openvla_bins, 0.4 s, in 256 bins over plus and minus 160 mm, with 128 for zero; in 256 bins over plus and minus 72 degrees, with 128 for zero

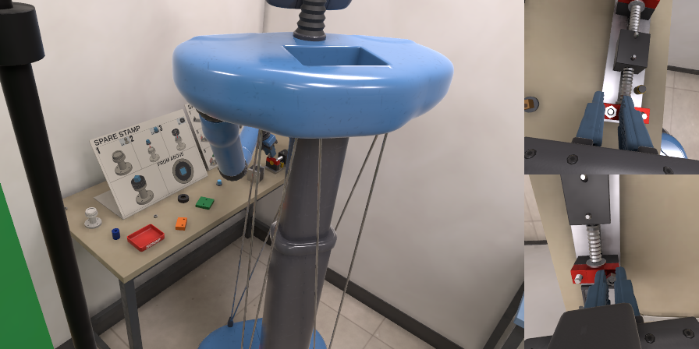R 150 -158 1896, -7 84 54, -85 -33 41, 12. L 37 -98 1775, 26 55 79, 75 40 -53, 21. Base. Camera 1782, 8 -85 -53

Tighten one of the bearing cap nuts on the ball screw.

128 128 128 128 128 128 0 127 130 129 111 119 141 57 128 128 128
